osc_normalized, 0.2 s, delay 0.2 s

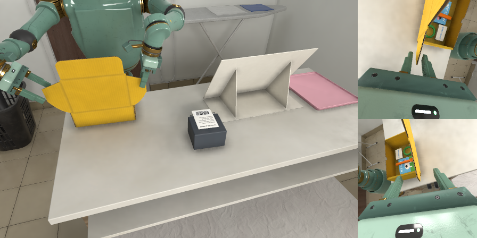R 655 -197 970, -8 71 -70, 100 1 -9, 81. L 648 151 972, -8 -31 -95, -100 -2 9, 24. Base. Camera 1430 157 1400, -77 13 -62, 17 99 -1

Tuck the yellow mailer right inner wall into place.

[-0.003, 0.005, -0.003, 0.000, -0.006, 0.002, -0.30, 0.003, 0.000, -0.004, 0.000, 0.000, 0.000, 0.56, 0.000, 0.000, 0.000]
